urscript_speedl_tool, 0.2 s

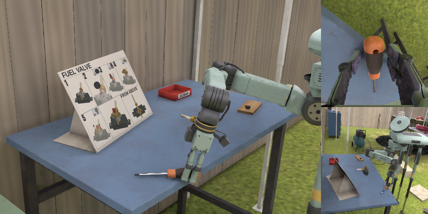R 108 608 1066, -25 97 -1, 2 0 -100, 50. Base. Camera 631, 1 35 94, 100 -3 0

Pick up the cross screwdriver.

speedl(in_tool([0.000, 0.001, -0.004, 0.01, -0.57, -0.01]), a=5)
rq_move(149)
set_base([0.000, 0.000, 0.00])
